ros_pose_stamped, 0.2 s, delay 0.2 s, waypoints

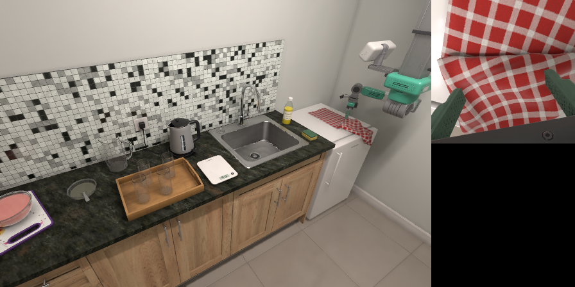R 388 -214 938, -1 7 -100, 48 -87 -7, 100. Base. Camera -566 1566 1837, 72 -41 -57, -50 -87 -1
pose: {position: {x: 0.3882, y: -0.2142, z: 0.9384}, orientation: {x: -0.968, y: -0.248, z: -0.004, w: 0.036}}
gripper: {position: 0.1000}
base: {forward: 0.0000, left: 0.0000, turn_left: 0.000}

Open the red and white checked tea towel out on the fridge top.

pose: {position: {x: 0.4600, y: -0.2154, z: 0.9417}, orientation: {x: -0.995, y: -0.094, z: 0.000, w: 0.016}}
base: {forward: 0.0000, left: 0.0003, turn_left: 0.000}
